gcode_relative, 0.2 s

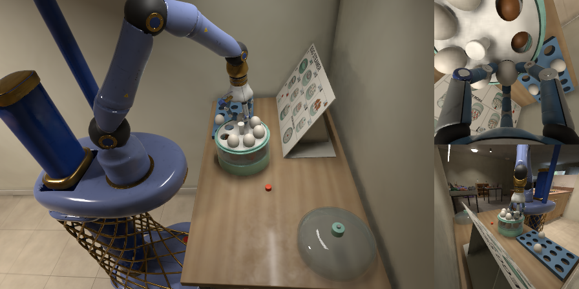R 405 276 155, 0 0 -100, -43 90 0, 37, tips 0 -26 146, 23 13 147, -23 13 147. Base. Camera 518 -543 780, -20 72 -67, 98 15 -13

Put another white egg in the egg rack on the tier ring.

G91 G1 X-0.5 Y0.5 Z-2.1 A0.0 B0.0 C0.0 S22.1
